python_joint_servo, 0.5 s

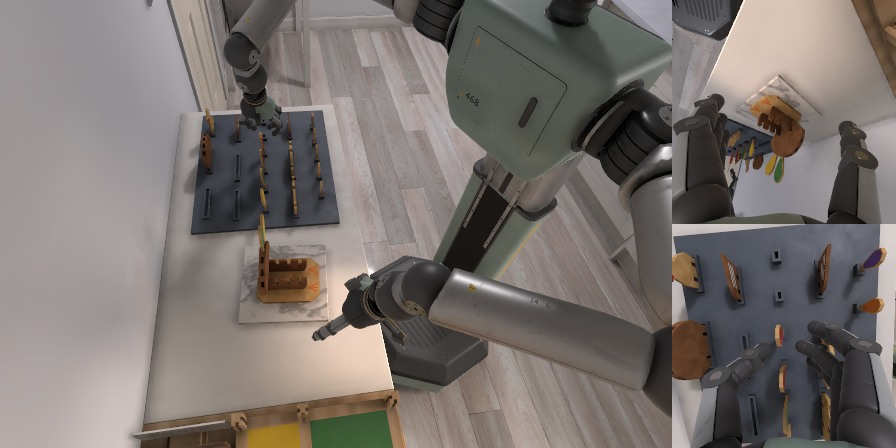R joints 106 72 -132 102 -79 -11 -35, 383 -547 140, -15 -30 -94, -90 43 1, 28, tips 0 -24 145, 23 35 147, 0 21 146, -23 34 147. L joints 94 43 -110 112 -47 0 -9, 503 84 184, 10 -41 -91, 97 24 0, 126, tips 0 76 145, 23 -74 147, 0 -74 147, -23 -74 147. Torso joints 832. Base. Camera 725 344 954, -34 -48 -81, -84 53 4
right.servo_j([1.852, 1.253, -2.301, 1.779, -1.385, -0.199, -0.607])
right.gripper.move(0.028)
right.move_thumb(0.000, -0.024, 0.145)
right.move_index(0.023, 0.035, 0.147)
right.move_middle(0.000, 0.021, 0.146)
right.move_ring(-0.023, 0.034, 0.147)
left.servo_j([1.635, 0.753, -1.928, 1.956, -0.827, -0.006, -0.162])
left.gripper.move(0.126)
left.move_thumb(0.000, 0.076, 0.145)
left.move_index(0.023, -0.074, 0.147)
left.move_middle(0.000, -0.074, 0.147)
left.move_ring(-0.023, -0.074, 0.147)
torso.move(0.832)
base.move(0.000, 0.000, 0.000)

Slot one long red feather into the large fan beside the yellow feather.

right.servo_j([1.612, 1.196, -2.249, 1.657, -1.212, -0.253, -0.652])
right.move_middle(0.000, 0.021, 0.147)
left.servo_j([1.638, 0.755, -1.924, 1.961, -0.832, -0.006, -0.159])
torso.move(0.830)
